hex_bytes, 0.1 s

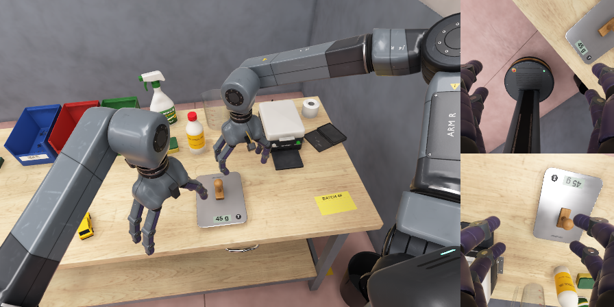R 10 692 591, 1 100 -1, -95 1 -32, 103, tips 22 -62 176, 22 61 176, -22 61 176, -22 -61 176. L -162 600 349, 0 100 0, 62 0 78, 151, tips 22 88 176, 22 -88 176, -22 -88 176, -22 88 176. Camera 893, -3 74 67, 100 4 0

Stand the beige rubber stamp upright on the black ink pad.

7AA8EF89E8058088A26A48008207FE8007C77FF8007C77FF8008397FF8037FB800800800800000800800800800800800800800800800800800
